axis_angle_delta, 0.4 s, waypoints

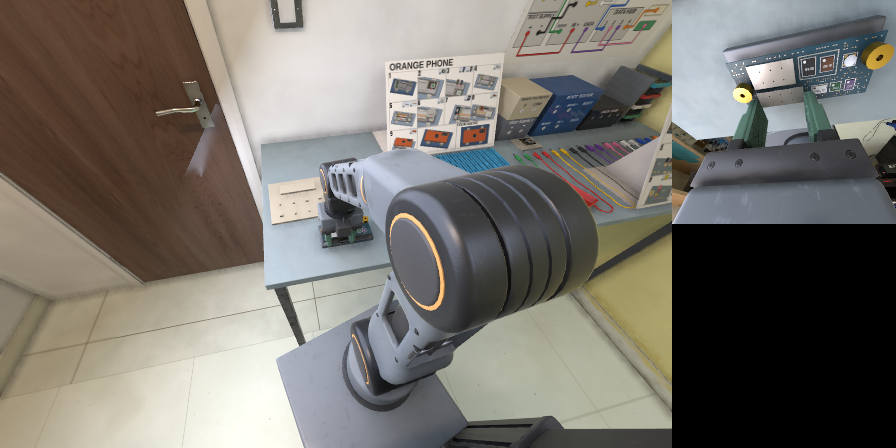R 339 -50 39, 0 0 -100, -27 -96 0, 47. Base. Head -27 51. Camera 8 131 545, 56 -29 -77, -46 -89 0

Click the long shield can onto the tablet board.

position: -0.1 0.0 -0.4; gripper: 3.9
base: 0.0 0.0 0.0
head: 0.1 -0.1
